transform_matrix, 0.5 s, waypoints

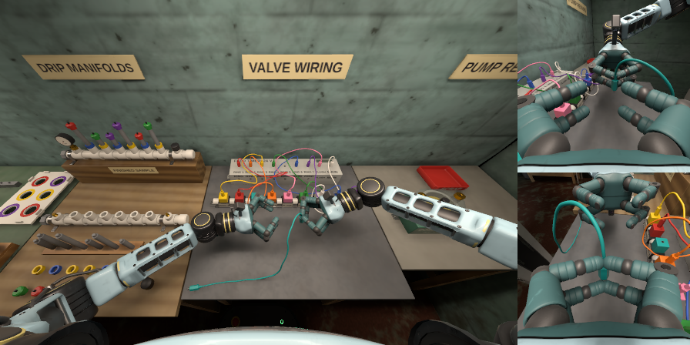R 378 -129 137, -15 86 -48, 99 17 -1, 0, tips 19 -7 107, 19 7 107, -19 4 107, -19 -4 107. L 389 -59 164, 20 -98 0, -98 -20 0, 39, tips 19 28 112, 19 -27 112, -19 -27 111, -19 27 112. Base. Head 0 49. Camera 132 -1 649, 66 0 -75, 0 -100 0
right matrix: -0.076 0.985 -0.152 0.378 0.477 0.170 0.862 -0.129 0.876 -0.007 -0.483 0.137; gripper: 0.000; thumb: 0.019 -0.007 0.107; index: 0.019 0.007 0.107; middle: -0.019 0.004 0.107; ring: -0.019 -0.004 0.107
left matrix: -0.003 -0.979 0.202 0.389 -0.003 -0.202 -0.979 -0.059 1.000 -0.004 -0.002 0.164; gripper: 0.039; thumb: 0.019 0.028 0.112; index: 0.019 -0.027 0.112; middle: -0.019 -0.027 0.111; ring: -0.019 0.027 0.112
base: 0.000 0.000 0.000
head: -0.001 0.850

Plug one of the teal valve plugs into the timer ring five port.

right matrix: -0.076 0.986 -0.151 0.386 0.431 0.169 0.886 -0.116 0.899 0.002 -0.438 0.145; thumb: 0.019 0.004 0.098; index: 0.019 -0.009 0.092; middle: -0.019 -0.013 0.091; ring: -0.019 0.013 0.091
left matrix: -0.003 -0.979 0.202 0.388 -0.005 -0.202 -0.979 -0.065 1.000 -0.004 -0.004 0.164; thumb: 0.019 0.027 0.112; middle: -0.019 -0.027 0.112
